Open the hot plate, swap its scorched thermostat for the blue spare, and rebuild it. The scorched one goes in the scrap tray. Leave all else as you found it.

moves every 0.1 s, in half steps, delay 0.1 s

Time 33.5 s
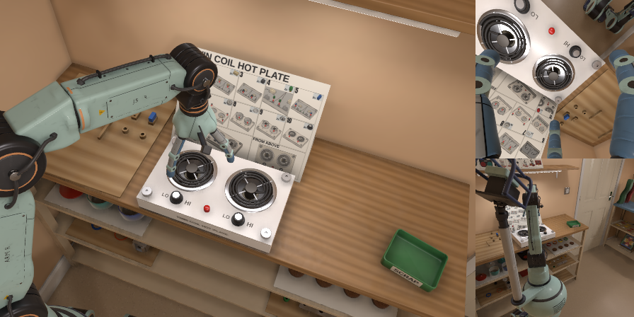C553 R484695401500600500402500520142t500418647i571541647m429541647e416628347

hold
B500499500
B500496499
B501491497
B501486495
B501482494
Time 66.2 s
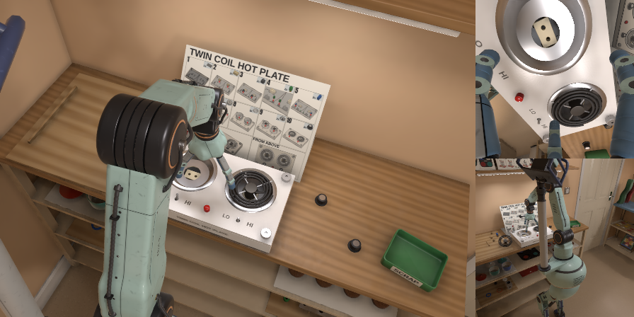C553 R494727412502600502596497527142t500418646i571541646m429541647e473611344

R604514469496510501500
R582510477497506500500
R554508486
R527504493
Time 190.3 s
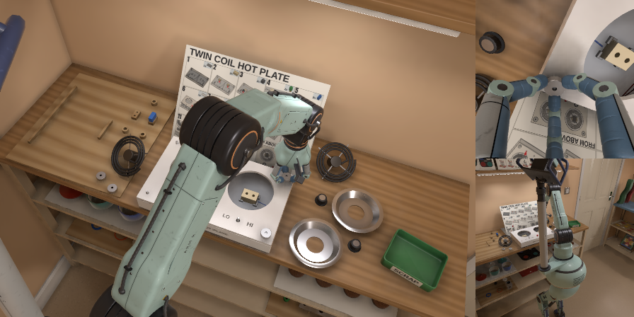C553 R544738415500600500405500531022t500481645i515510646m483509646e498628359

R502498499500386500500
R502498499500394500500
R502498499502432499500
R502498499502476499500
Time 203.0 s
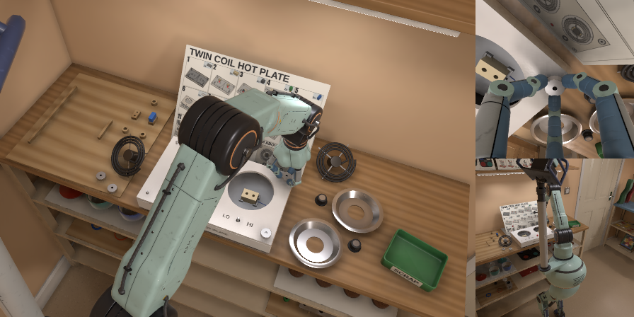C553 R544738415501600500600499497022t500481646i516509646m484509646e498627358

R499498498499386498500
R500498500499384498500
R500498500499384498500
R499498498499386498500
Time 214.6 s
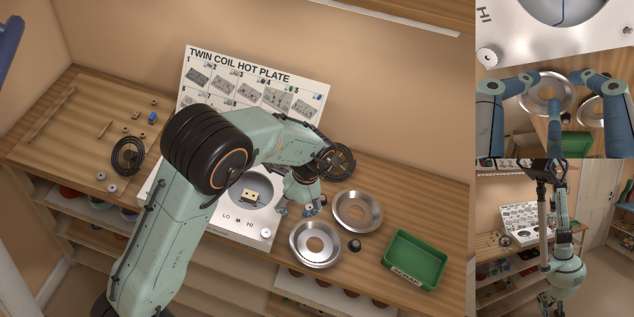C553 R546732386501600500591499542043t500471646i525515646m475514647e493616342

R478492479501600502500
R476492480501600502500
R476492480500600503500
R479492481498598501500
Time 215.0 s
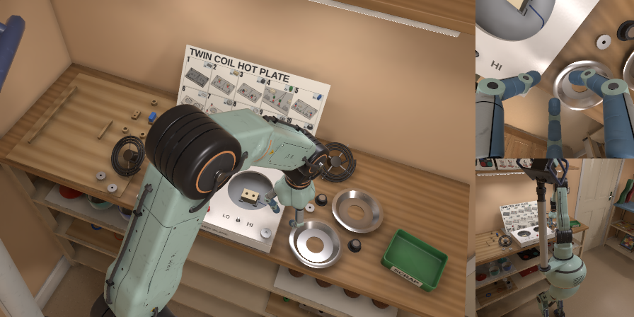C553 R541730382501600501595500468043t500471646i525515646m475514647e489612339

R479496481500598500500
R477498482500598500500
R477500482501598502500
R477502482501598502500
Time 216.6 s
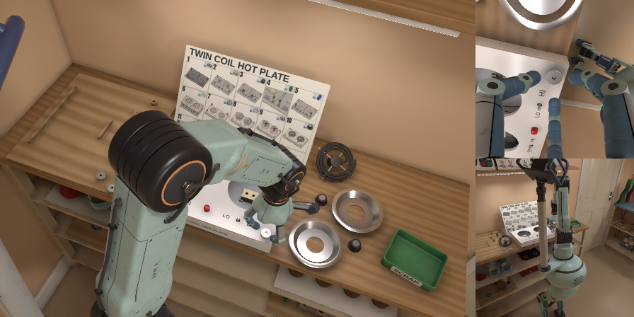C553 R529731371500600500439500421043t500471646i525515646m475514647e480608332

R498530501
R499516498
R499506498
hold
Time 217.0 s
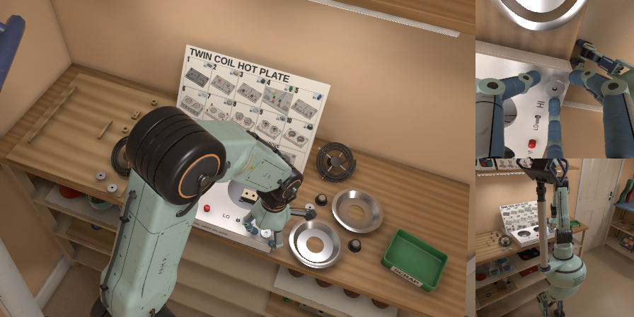C553 R528738372500600500439500420043t500471646i525515646m475514647e484610335

hold
R500500500499498498500t500505500i495497500m505497500
R500500500499496498500t500511500i490494500m510494500
R500498500500490500500i490494500m511494500
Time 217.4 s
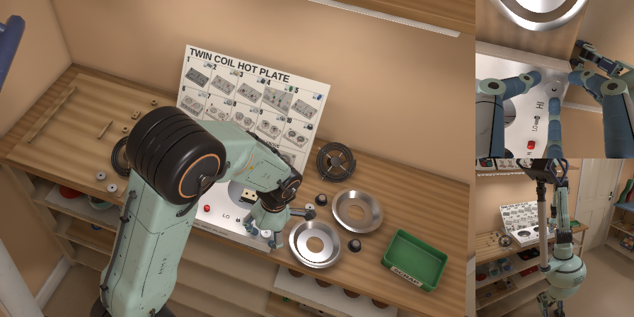C553 R528738371501600500440500420038t500473646i523514647m477513647e484610335

R500498500500478500500t500511501i490494500m510495500
R500500500500442500500t500500499i498498498m504498497
R500502500500404500500t500504497i494496495m510495494
R500502500500386500500t500509493i488492491m516492490
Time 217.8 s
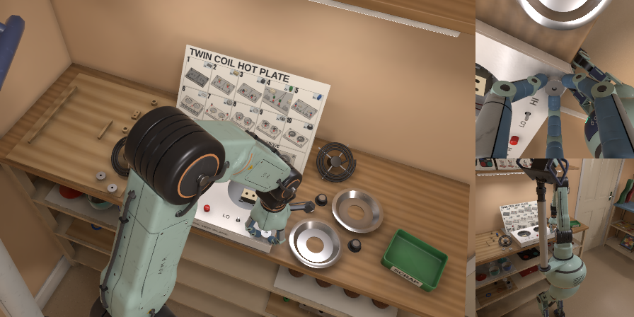C553 R528738372500600500469500405024t500480647i516510647m482509647e484610335

R500500500499384498500t500512494i485491491m518492490
R502498499499384498500t500513493i484490490m519491489
R502498499500384500500t500513494i485490491
R500498500498384501500m518492490
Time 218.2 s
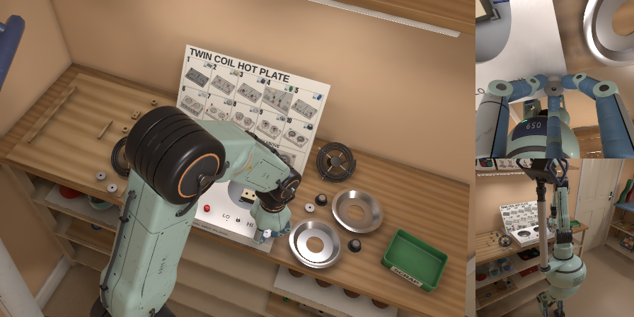C553 R528738372501600500553500415022t500480645i515509645m483508646e484610335

R500498500497386500500
R502498499499384498500
R500498497500384500500
R500498497500384500500
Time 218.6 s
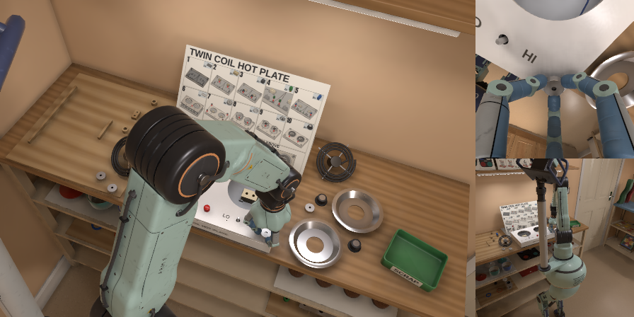C553 R528738372501600500599499487022t500480645i516508645m484508645e484610335

R502498499498384501500
R502498499497386500500
R500498497499384498500
R500498497500384500500
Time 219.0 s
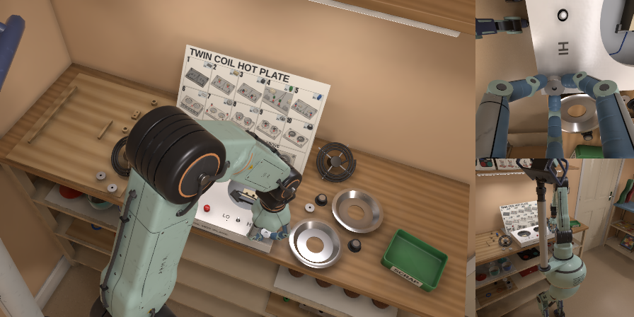C553 R528738372501600500574500568022t500481645i517508645m484509645e484610335

R502498499500384500500i482492491m516490491
R502498499499384498500
R502498499499384498500
R502498499497384500500
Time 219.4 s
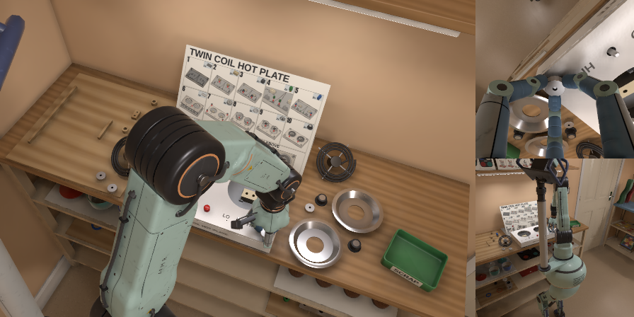C553 R528738372501600500495500600022t500481645i516510645m484509646e484610335

R502498499497386500500
R502498499499384498500i484489490m517490490
R502498499500384500500
R502498499500384500500
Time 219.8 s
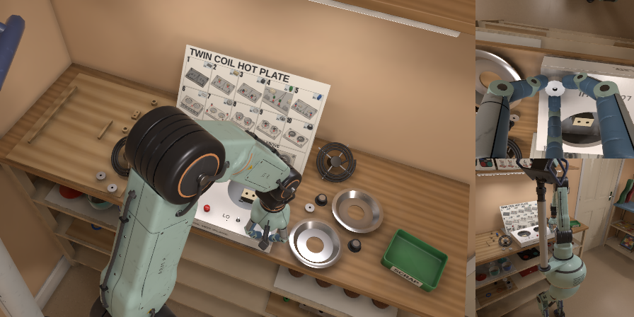C553 R528738372500600500420500560022t500481645i516510645m483509646e484610335

R502498499499384498500
R502498499499386498500
R502498499499392498500
R502498499500432500500
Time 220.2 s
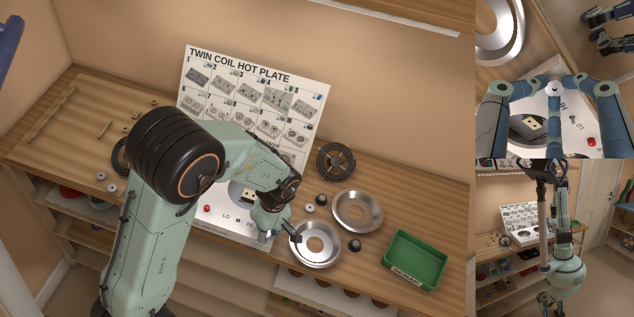C553 R528738372500600500402500478022t500481645i516510645m483509646e484610335

R502498499500476500500
hold
hold
R502498499500506500500t500506497i492495496m510495495
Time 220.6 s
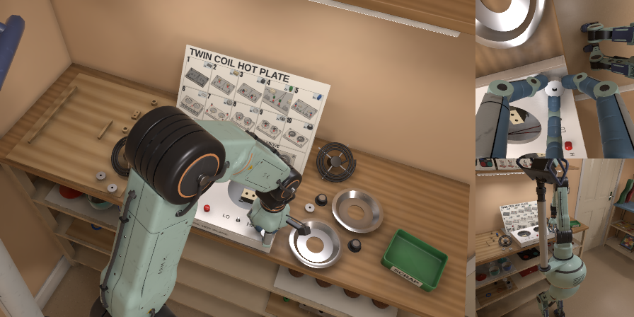C553 R528738372500600500409500459022t500481645i516510645m483509646e484610335

R500498500500512500500t500501500i499500500m501500500
R500498500500520500500t500498500i502501500m498501500
R500498500500534500500t500496500i503502500m496502500
R500498500500566500500
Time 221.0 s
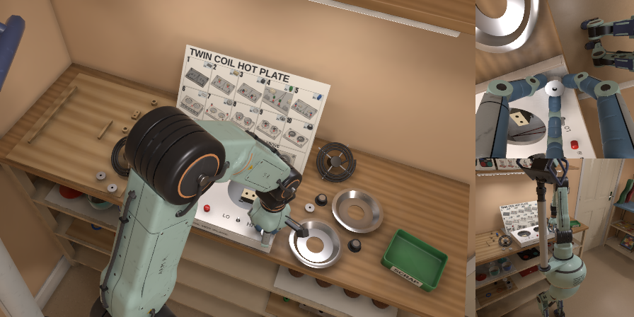C553 R528738372500600500405500470026t500479646i518510645m481511646e484610335

R500500500502598499500
R500500500502610499500t500498500i502501500m498501500
R500500500501614502500t500498501i503501501m498501500
R500500500501616502500t500498501i503501501
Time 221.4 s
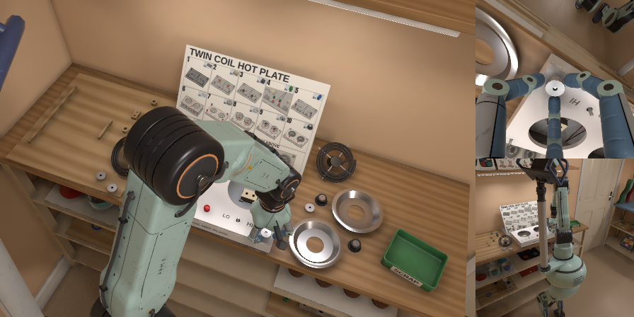C553 R528738371501600500408501540032t500476645i520512645m479512646e483610335

R500500500500614500500t500498501m499501500
R500500500500614500500
R500500500503616500500
R500500500503614500500
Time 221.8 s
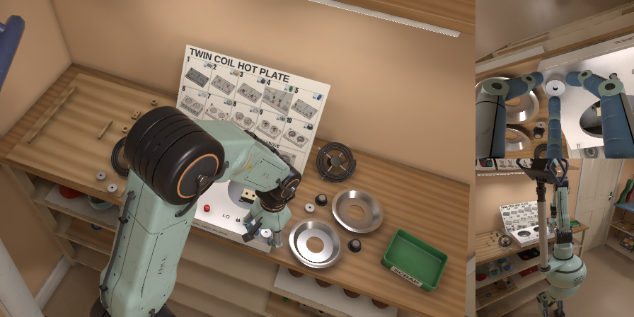C553 R528738372501600500472501596036t500474646i522513646m477513646e483610335

R500500500501614502500
R500500500501614502500
R500500500500614500500
R500500500500614500500
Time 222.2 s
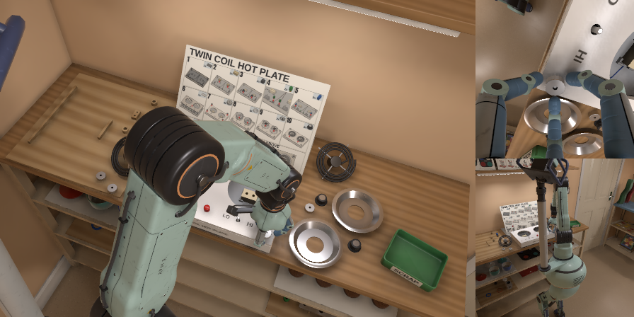C553 R528738371501600500555500584036t500474646i522513646m477513646e484610335

R500500500501614502500
R500500500503614500500
R500500500502614499500
R500500500500614500500
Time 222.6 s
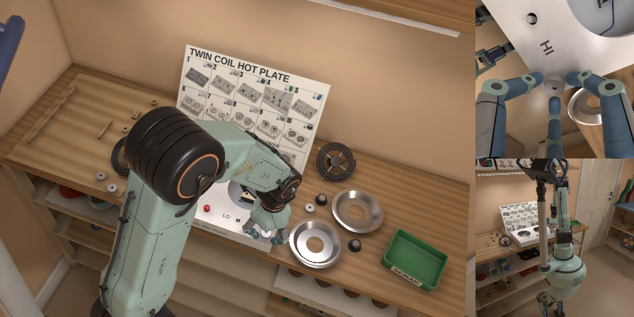C553 R528738371501600500599499512036t500474646i522513646m477513646e484610335

R500500500501614502500
R500500500503616500500
R500500500502614499500
R500500500500614500500
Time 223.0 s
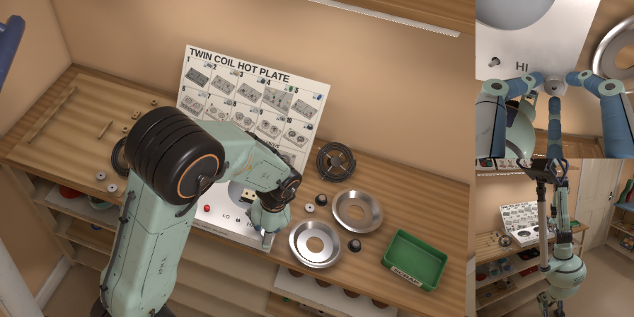C553 R528738372501600500573500432036t500474646i522513646m477513646e484610335

R500500500501614502500
R500500500501614502500
R500500500500614500500
R500500500500614500500
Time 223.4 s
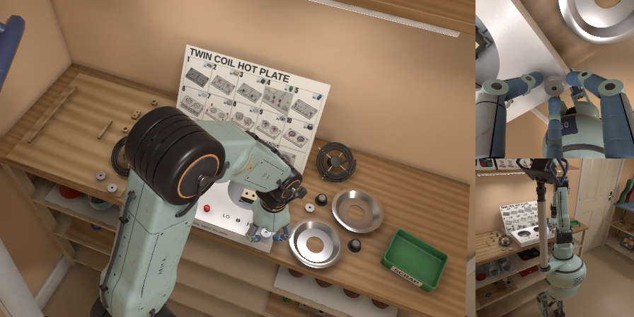C553 R528738372500600500496500400036t500474646i522513646m477513646e484610335

R500500500502606499500
R500500500500566500500
R500500500500524500500
hold
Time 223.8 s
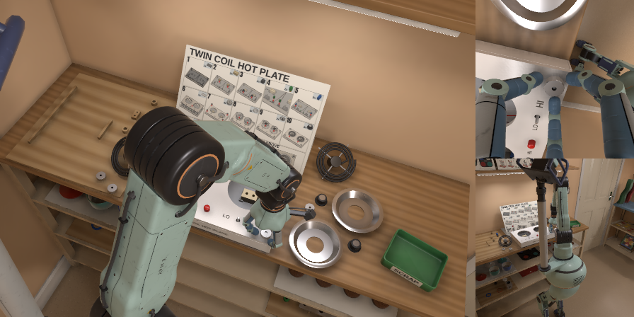C553 R528738371500600500438500421036t500474646i522513646m477513646e484610335

hold
R500500500500494500500t500505500i496498500m505498500
R500500500498488501500t500512500i491495500m510495500
R500500500500486503500i490495500m510494500
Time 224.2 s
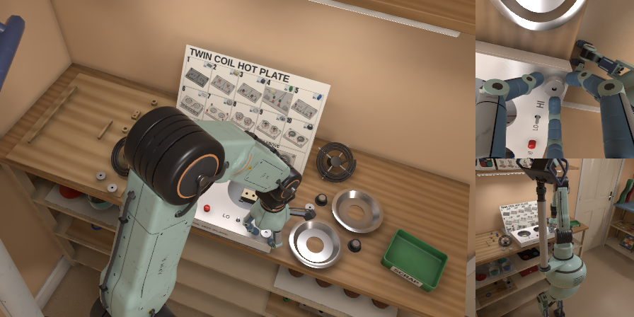C553 R528738371501600500440500420032t500476646i521512646m479512646e484610335

R498500501501476502500t500501499i498499499m502499499
R499502498500440500500t500505496i493496495m508495494
R499502498499404498500t500511493i486491491m516491490
R500500500499388498500t500514493i485490491m517491490
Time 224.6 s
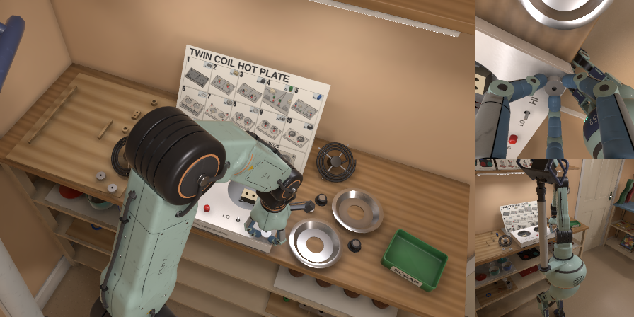C553 R528738371500600500471500404024t500480646i516510646m482510646e484610335

R500498500500384500500t500515493i484490491m518491490
R499498498500384500500t500514493
R499498498500384500500
R500498500500386500500
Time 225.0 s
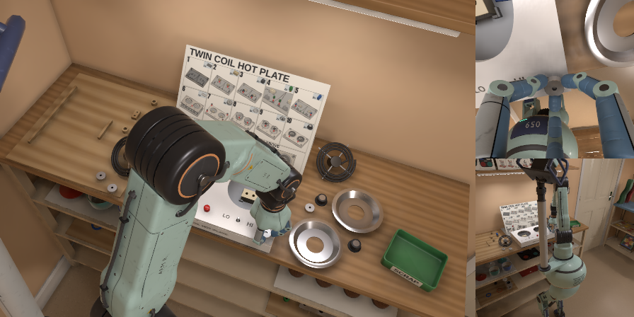C553 R528738372500600500554500416022t500481646i516509645m484510645e484610335

R500498500500384500500i483491490m516490490
R499498498500384500500
R499498498500384500500
R499498498500384500500
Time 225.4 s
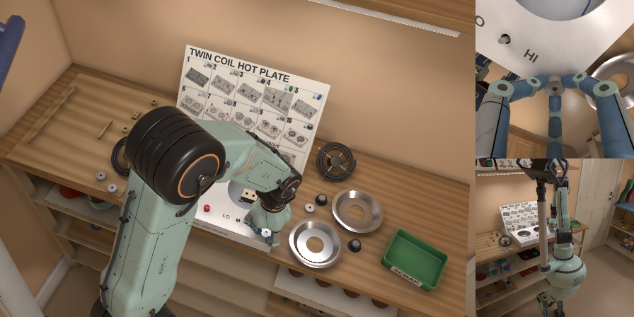C553 R528738372500600500599500488022t500481645i516509645m484510645e484610335

R499498498499386498500
R502498499499386498500
R502498499500384500500
R500498500500384500500
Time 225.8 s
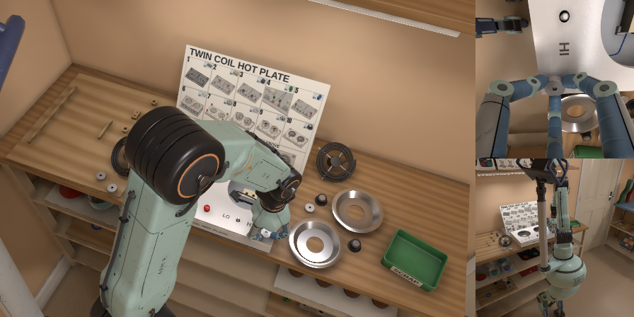C553 R528738372500600500573500569022t500481645i516509645m484510645e484610335

R500498500499386498500
R500498500499386498500
R502498499499384498500
R502498499500384500500
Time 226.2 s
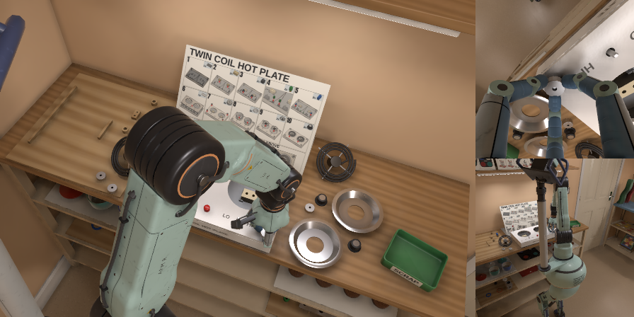C553 R528738372500600500495500600022t500481645i516509645m484510645e484610335

R500498500500382500500
R500498500499384498500
R500498500499384498500
R500498500500384500500i484489491m516489491
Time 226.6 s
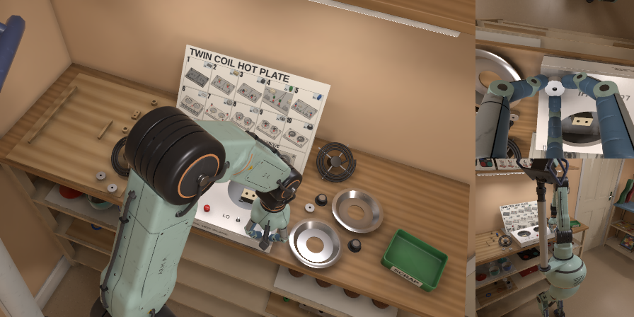C553 R528738372500600500419500559022t500481645i516509645m484510645e484610335

R502498499500384500500
R500498500499386498500
R500498500499392498500
R500498500500432500500
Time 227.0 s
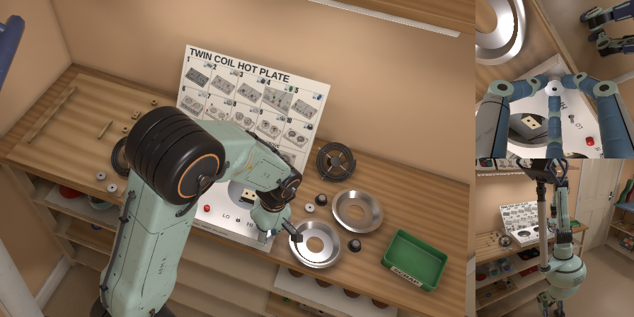C553 R528738372500600500403500477022t500481645i516509645m483509645e484610335

hold
Rt500511495i487491492m514491492
Rt500509496i490493494m511493494
Rt500507497i492494496m508495496
R500498500500504500500t500503499i497498499m503498499
